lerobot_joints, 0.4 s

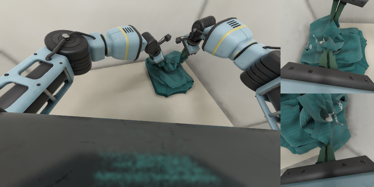R joints 102 23 -83 50 -105 71 -82, 715 -246 978, 34 2 -94, 89 33 33, 4. L joints 108 0 -108 55 93 -33 -18, 665 -108 978, 45 -51 -73, -89 -32 -32, 5. Torso joints 470. Base. Camera 140 4 1375, 53 4 -85, 7 -100 0
{"right_j1.pos": 101.9, "right_j2.pos": 23.5, "right_j3.pos": -83.2, "right_j4.pos": 49.7, "right_j5.pos": -104.9, "right_j6.pos": 71.3, "right_j7.pos": -82.2, "right_grip.pos": 3, "left_j1.pos": 108.3, "left_j2.pos": -0.2, "left_j3.pos": -107.8, "left_j4.pos": 55.3, "left_j5.pos": 93.3, "left_j6.pos": -33.2, "left_j7.pos": -18.1, "left_grip.pos": 4, "t1.pos": 470.1, "forward.pos": 0.0, "left.pos": 0.0, "turn_left.pos": 0.0}

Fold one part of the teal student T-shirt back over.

{"right_j1.pos": 102.7, "right_j2.pos": 20.1, "right_j3.pos": -85.9, "right_j4.pos": 43.1, "right_j5.pos": -104.4, "right_j6.pos": 78.8, "right_j7.pos": -85.4, "right_grip.pos": 0, "left_j1.pos": 106.5, "left_j2.pos": 0.7, "left_j3.pos": -104.0, "left_j4.pos": 55.1, "left_j5.pos": 100.1, "left_j6.pos": -41.3, "left_j7.pos": -21.3, "left_grip.pos": 0, "t1.pos": 470.0, "forward.pos": 0.2, "left.pos": -0.2, "turn_left.pos": 0.0}
